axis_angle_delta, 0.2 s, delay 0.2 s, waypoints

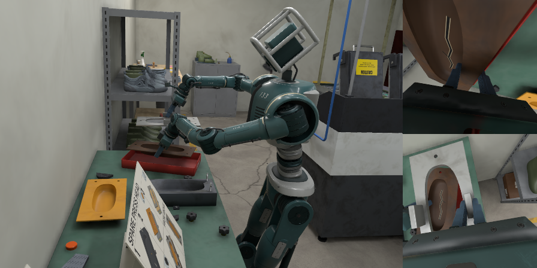R 522 -405 220, 49 6 -87, 13 -99 0, 14. L 545 -193 86, 46 -24 -86, 16 97 -19, 36. Base. Camera 379 1345 697, -2 -95 -31, -100 0 6

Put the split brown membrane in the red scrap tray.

right position: -0.1 0.0 0.3; rotation: -0.84 -0.51 0.21 0.3; gripper: 0.0
left position: -0.3 -0.1 -1.5; rotation: -1.00 -0.09 -0.03 0.4; gripper: 0.0
base: 0.0 0.0 0.0
